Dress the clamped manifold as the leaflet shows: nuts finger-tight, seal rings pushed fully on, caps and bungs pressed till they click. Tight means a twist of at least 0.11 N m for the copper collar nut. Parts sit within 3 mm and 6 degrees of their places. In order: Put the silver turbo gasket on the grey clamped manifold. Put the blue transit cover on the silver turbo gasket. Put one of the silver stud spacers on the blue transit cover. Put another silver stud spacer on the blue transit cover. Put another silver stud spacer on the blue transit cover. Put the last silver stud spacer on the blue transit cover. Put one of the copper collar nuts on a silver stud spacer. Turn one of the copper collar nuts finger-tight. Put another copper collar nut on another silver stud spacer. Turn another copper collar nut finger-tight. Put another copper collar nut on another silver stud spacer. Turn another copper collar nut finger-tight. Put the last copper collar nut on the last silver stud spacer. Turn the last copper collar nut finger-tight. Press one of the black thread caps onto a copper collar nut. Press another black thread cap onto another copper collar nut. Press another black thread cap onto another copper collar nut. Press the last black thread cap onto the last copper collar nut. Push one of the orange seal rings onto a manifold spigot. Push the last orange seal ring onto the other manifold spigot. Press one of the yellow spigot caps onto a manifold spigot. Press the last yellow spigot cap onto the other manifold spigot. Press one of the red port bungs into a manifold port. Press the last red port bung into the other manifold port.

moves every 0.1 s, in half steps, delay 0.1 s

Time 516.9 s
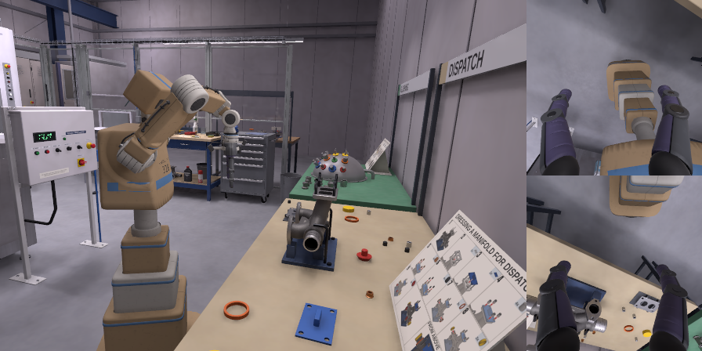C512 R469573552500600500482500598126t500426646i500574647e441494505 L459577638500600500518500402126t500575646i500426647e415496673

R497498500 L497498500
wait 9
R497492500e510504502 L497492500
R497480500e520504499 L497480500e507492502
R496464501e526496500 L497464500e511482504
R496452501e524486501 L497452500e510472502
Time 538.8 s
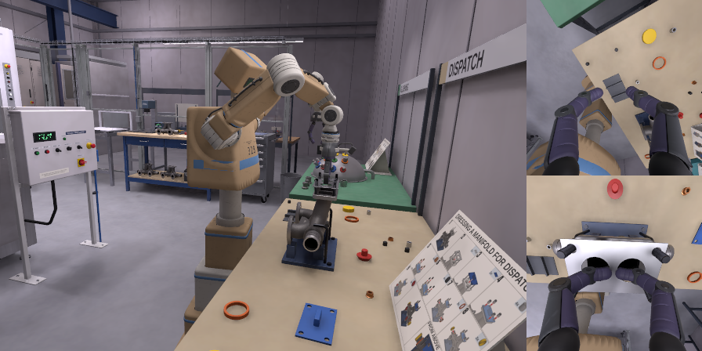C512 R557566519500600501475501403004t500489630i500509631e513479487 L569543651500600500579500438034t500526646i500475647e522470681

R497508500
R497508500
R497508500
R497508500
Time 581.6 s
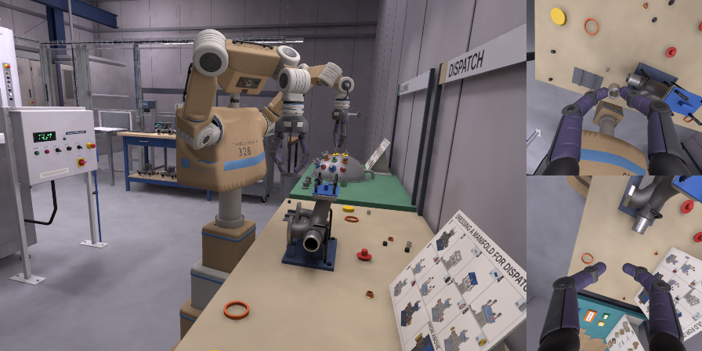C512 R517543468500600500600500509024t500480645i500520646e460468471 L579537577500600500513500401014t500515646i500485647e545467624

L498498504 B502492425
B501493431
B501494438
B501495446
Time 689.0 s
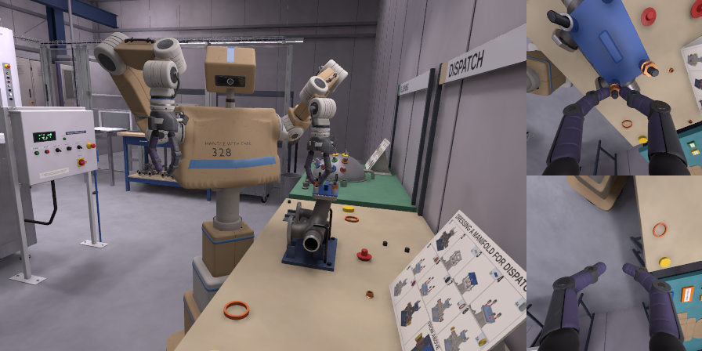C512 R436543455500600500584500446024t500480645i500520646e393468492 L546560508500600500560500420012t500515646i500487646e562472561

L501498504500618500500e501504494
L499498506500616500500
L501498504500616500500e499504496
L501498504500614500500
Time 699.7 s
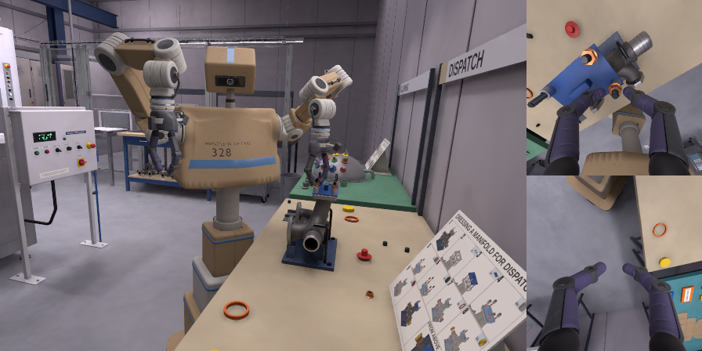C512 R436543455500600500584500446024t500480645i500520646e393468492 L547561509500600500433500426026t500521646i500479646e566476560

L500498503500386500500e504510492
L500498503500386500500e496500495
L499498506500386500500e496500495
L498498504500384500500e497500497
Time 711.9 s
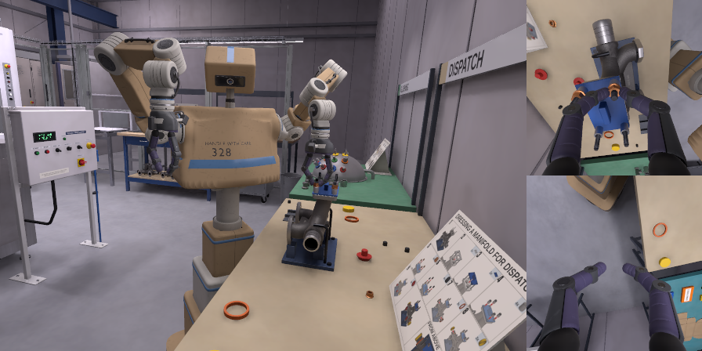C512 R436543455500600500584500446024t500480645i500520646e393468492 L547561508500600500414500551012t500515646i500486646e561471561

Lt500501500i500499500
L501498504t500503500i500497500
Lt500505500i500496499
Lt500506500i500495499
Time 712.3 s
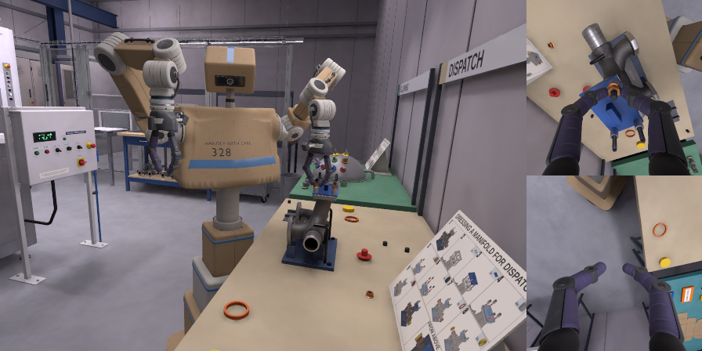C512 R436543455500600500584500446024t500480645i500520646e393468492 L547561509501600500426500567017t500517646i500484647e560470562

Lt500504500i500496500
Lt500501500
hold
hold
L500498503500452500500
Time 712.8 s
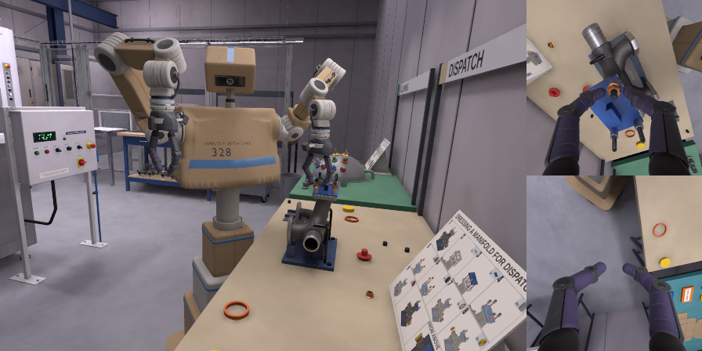C512 R436543455500600500584500446024t500480645i500520646e393468492 L547561509500600500426500567025t500521646i500480647e560470562

L500498503500404500500
L501498504500384500500
L501498504500384500500
L501498504500384500500
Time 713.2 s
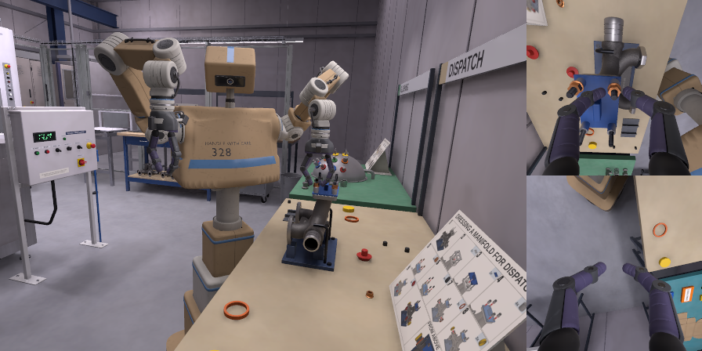C512 R436543455500600500584500446024t500480645i500520646e393468492 L547561509500600500400500505025t500521646i500480647e563473561

L501498504500384500500
L500498503500384500500
L500498503499382498500e507514489
L500498503499382498500
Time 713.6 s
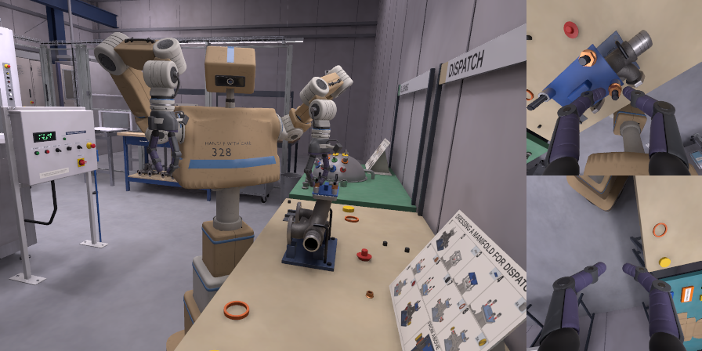C512 R436543455500600500584500446024t500480645i500520646e393468492 L547561509500600500432500427025t500521646i500480647e566477559

L498498504500386500500
L500498503500384500500e499504496
L501498504500386500500
L498498504500386500500e497500497
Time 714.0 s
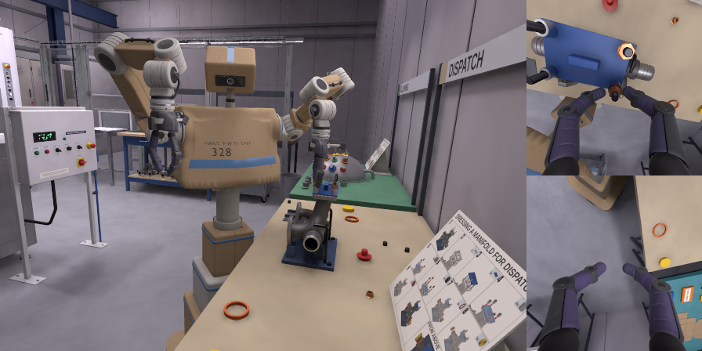C512 R436543455500600500584500446024t500480645i500520646e393468492 L547561509500600500511500401025t500521646i500480647e568478559

L498498504501382502500
L500498503500384500500e495500497
L500498503500384500500
L500496503500384500500e496498498
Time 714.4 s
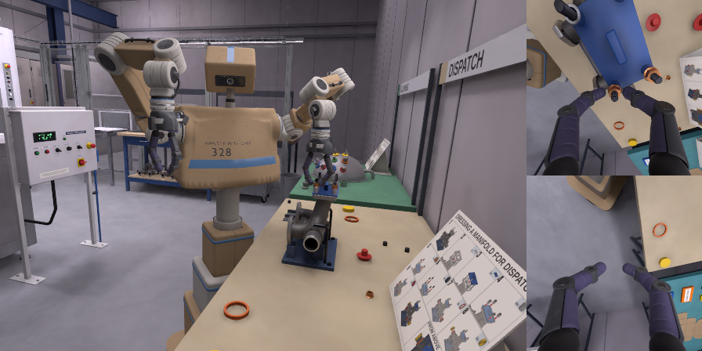C512 R436543455500600500584500446024t500480645i500520646e393468492 L547561509500600500584500446025t500521646i500480647e568479558

L500498503500386500500e496498498
L500498503500384500500e497500497
L500498503500382500500e500502497
L500498503500384500500e499502498
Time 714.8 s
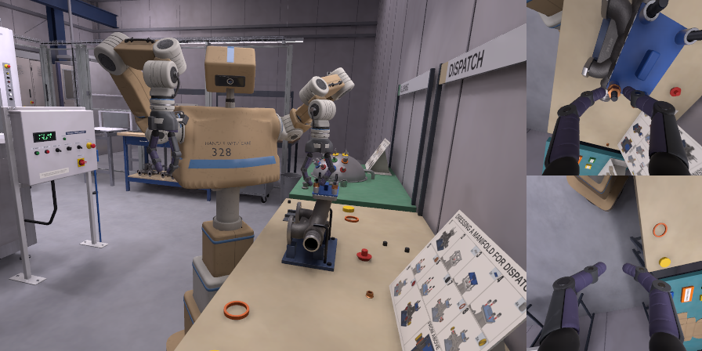C512 R436543455500600500584500446024t500480645i500520646e393468492 L546561508500600500596500529025t500521646i500480647e568479558

L500498503500386500500e499502498
L501498504500382500500e499500498
L501498504500392500500t500495500i500505500e499500498
L500498503498434501500
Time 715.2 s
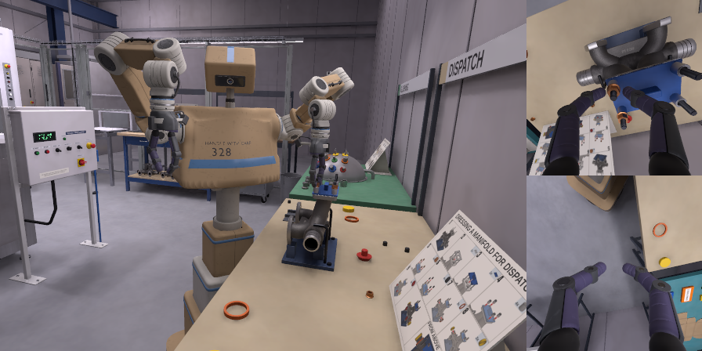C512 R436543455500600500584500446024t500480645i500520646e393468492 L546561509500600500540500592025t500521646i500480647e568478558

L500498503498476501500t500495500i500505500
L500498503500496500500t500495500i500505500
Lt500495500i500501500
Lt500498499i500504499
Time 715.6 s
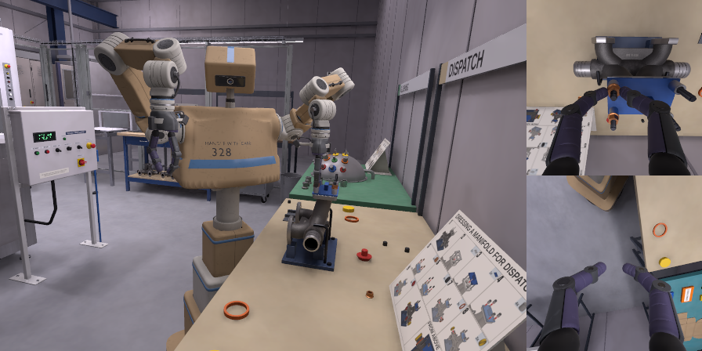C512 R436543455500600500584500446024t500480645i500520646e393468492 L546561508500600500521500598015t500515646i500484647e568479558

Lt500494497i500511496
Lt500489495i500518492
Lt500487494i500520491
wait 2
L501498504500544500500t500483492i500525488
L501498504500588500500i500526487e488486505
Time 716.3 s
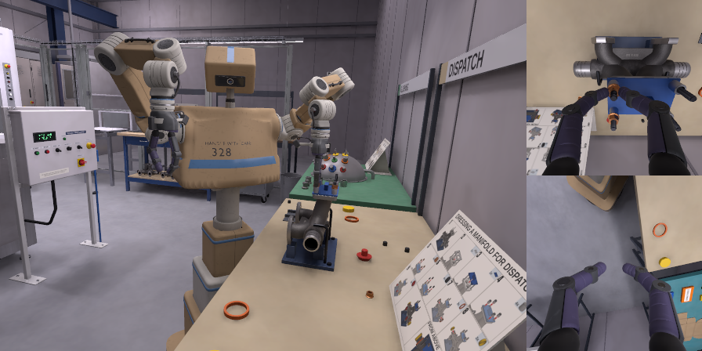C512 R436543455500600500584500446024t500480645i500520646e393468492 L546561508500600500524500597012t500514645i500486646e568479558

L500496503500606500500t500483492
L500496503500604500500t500483492
L501498504500608500500
L499496506500606500500e485486504
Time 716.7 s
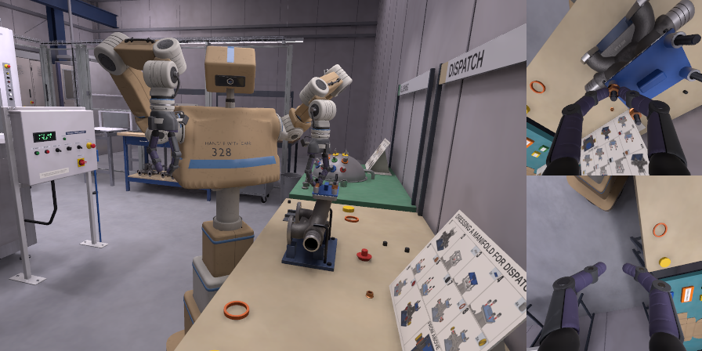C512 R436543455500600500584500446024t500480645i500520646e393468492 L547561508500600500586500551011t500513645i500486646e566476560

L498496504500604500500
L499498506500606500500
L499498506500604500500
L499496506500604500500e496498498
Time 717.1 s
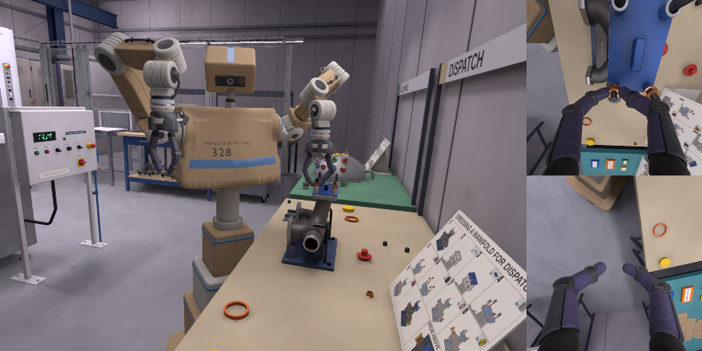C512 R436543455500600500584500446024t500480645i500520646e393468492 L547562508500600500597500474011t500514645i500486646e563473561

L499496506500604500500e503506495
L499498506500604500500
L499498506500606500500e499502496
L499498506500608500500
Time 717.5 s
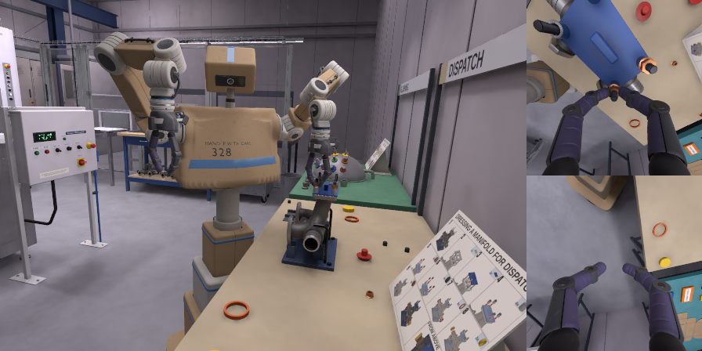C512 R436543455500600500584500446024t500480645i500520646e393468492 L547562508500600500550500413011t500514646i500486646e563472561

L499498506500604500500e500504497
L499496506500606500500
L502498506500606500500e502504496
L502498506500606500500
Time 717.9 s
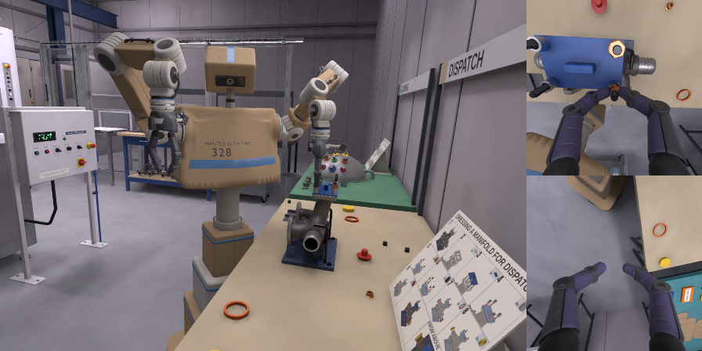C512 R436543455500600500584500446024t500480645i500520646e393468492 L546562508500600500472500404011t500514646i500487646e562472561

L502498506500604500500e501504494
L501498504500602500500
L502498506500576500500e499504496
L502496506500548500500e503508495
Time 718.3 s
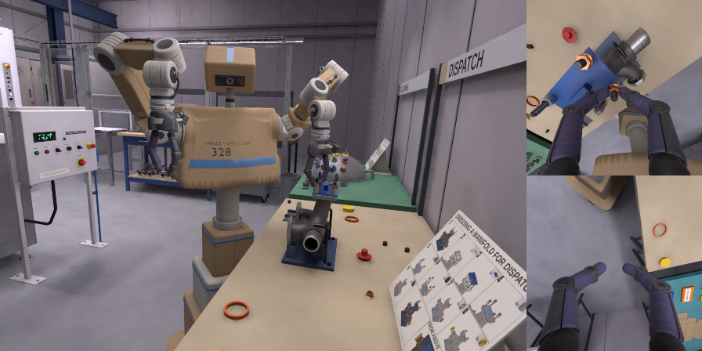C512 R436543455500600500584500446024t500480645i500520646e393468492 L546562508500600500414500448011t500514646i500487646e562472561

L502498506500536500500
L502498506500534500500
L502496506500534500500
L502496506500534500500
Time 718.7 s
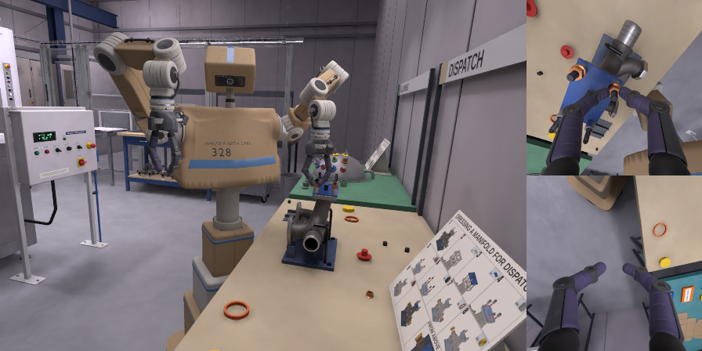C512 R436543455500600500584500446024t500480645i500520646e393468492 L546562508500600500403500475011t500514646i500487646e563472561

L501498504500532500500e501504494
L501498504500532500500e504510492
L502496506500534500500
L502496506500534500500
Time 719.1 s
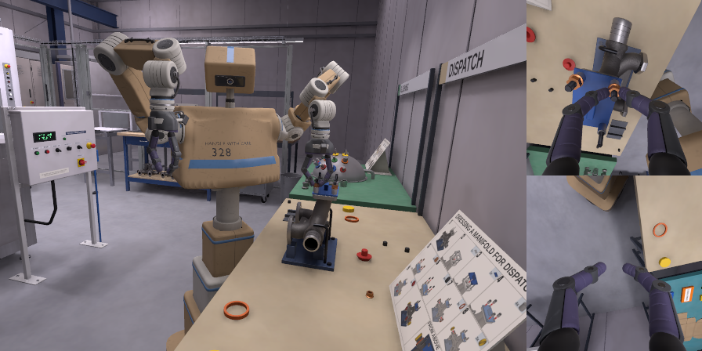C512 R436543455500600500584500446024t500480645i500520646e393468492 L546562508500600500400500500011t500514646i500486646e563473561

L501498504500534500500
L501498504500534500500
L502496506500534500500
L502498506500532500500
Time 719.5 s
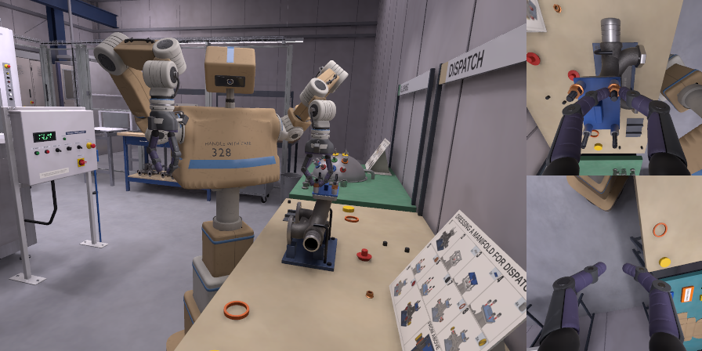C512 R436543455500600500584500446024t500480645i500520646e393468492 L546562508500600500403500526011t500514646i500486646e562472561

L500498503500488500500
hold
L501498504
hold
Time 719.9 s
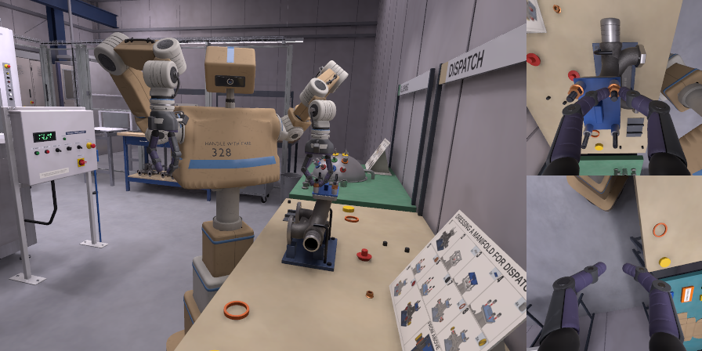C512 R436543455500600500584500446024t500480645i500520646e393468492 L546562508500600500403500524011t500514646i500486646e562472561

hold
L501498504500514500500t500481491i500526487
L503498503500528500500
L503498503500532500500t500480491
L503498503500530500500
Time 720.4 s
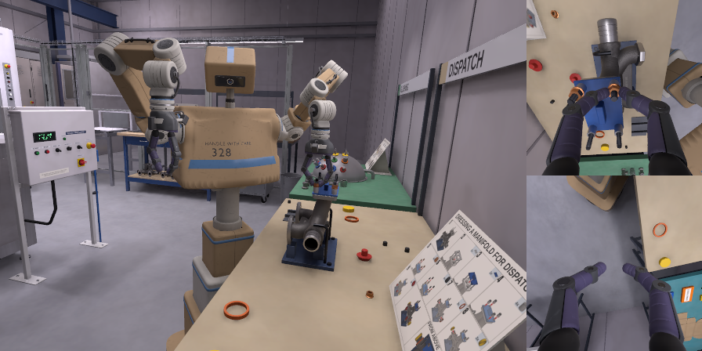C512 R436543455500600500584500446024t500480645i500520646e393468492 L546562508500600500406500534011t500514646i500486646e562472561

L503498503500520500500
hold
hold
hold
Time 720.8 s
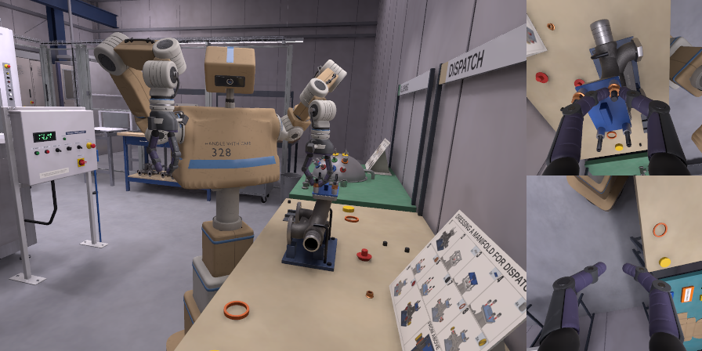C512 R436543455500600500584500446024t500480645i500520646e393468492 L546562508500600501411500546012t500514646i500486646e561471561

L501496504t500485493i500520491
L501496504500500500500t500495498i500507498
Lt500501500i500499500
Lt500503500i500497500
Lt500505500i500495500
Lt500506500i500494500
Lt500504500
